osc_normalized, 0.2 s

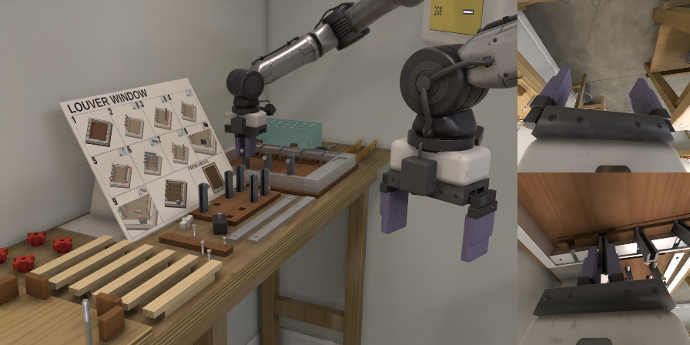R 410 -459 79, 0 0 -100, -83 56 0, 14. L 267 403 198, 0 0 -100, -58 82 0, 94. Base. Camera 527 1003 453, -10 -95 -28, -99 10 0

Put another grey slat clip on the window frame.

[0.003, -0.003, -0.028, 0.000, 0.000, 0.000, 0.82, 0.000, 0.000, 0.000, 0.000, 0.000, 0.000, -1.00, 0.000, 0.000, 0.000]
